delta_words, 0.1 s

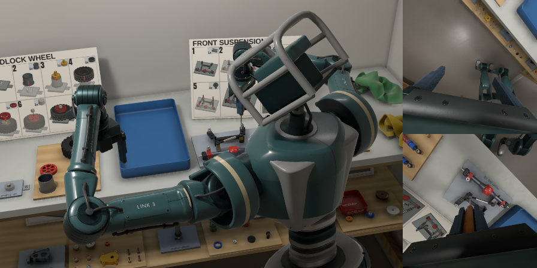R 101 1051 1621, 0 100 0, -48 0 -88, 20. L -283 905 1139, 0 100 0, 79 0 62, 110. Base. Camera 1213, -2 58 81, 100 3 0

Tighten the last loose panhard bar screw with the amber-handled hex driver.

R left 1 away 1 ccw 28 close 5 L right 0 B500500500
